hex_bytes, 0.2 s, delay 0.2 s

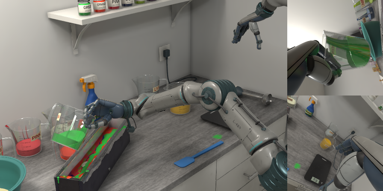R 380 443 1550, 0 100 0, -65 0 76, 93, tips 15 -10 122, 21 103 119, 4 105 123, -13 105 119, -28 101 98. L -208 613 1234, -46 13 -88, 85 33 -40, 0, tips 16 -40 121, 21 -52 120, 5 -55 123, -13 -62 119, -27 -59 107. Camera 854, -2 38 92, 100 4 0

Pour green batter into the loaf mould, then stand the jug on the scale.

800800800800800800000800800800800800800800800800800800800800800800800800800800800800FFF800800800800800800800800800800800800800800800
